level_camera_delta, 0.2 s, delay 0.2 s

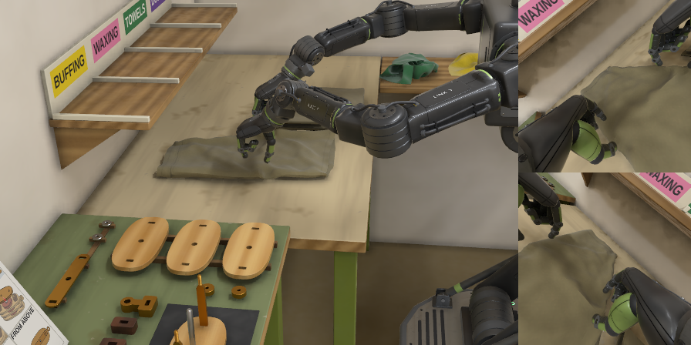R -6 793 1828, -6 99 -9, -99 -7 -10, 27, tips 15 18 124, 15 76 125, 6 43 74, -10 41 66, -21 39 59. L -42 793 1625, -2 99 10, 91 6 -41, 27, tips 15 -18 124, 15 -76 125, 7 -43 75, -10 -40 66, -22 -39 59. Base. Camera 855, -2 46 89, 100 4 0

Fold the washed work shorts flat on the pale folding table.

R499491501513469512501t500499500i500500500m500500500r500500500l500500500 L500490497493527514501t500501500i500500500m500500499r500500500l500500500 B500500500
